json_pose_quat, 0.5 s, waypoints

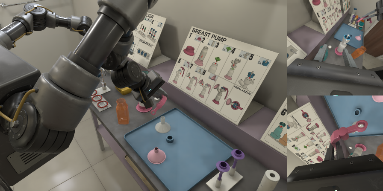R 496 -240 236, 69 -13 -71, -63 39 -67, 8. L 661 128 242, 7 -88 -47, -100 -9 0, 51. Base. Camera -8 -644 710, 57 57 -59, 68 -73 -6
{"right": {"position": [0.496, -0.240, 0.236], "rotation": [0.280, -0.491, 0.785, -0.255], "gripper": 0.008}, "left": {"position": [0.661, 0.128, 0.242], "rotation": [0.350, 0.631, -0.579, 0.379], "gripper": 0.051}, "base": [0.000, 0.000, 0.000]}

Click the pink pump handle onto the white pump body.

{"right": {"position": [0.506, -0.152, 0.246], "rotation": [0.217, -0.701, 0.600, -0.320], "gripper": 0.000}, "left": {"position": [0.662, 0.129, 0.242], "rotation": [0.350, 0.632, -0.578, 0.380], "gripper": 0.052}}
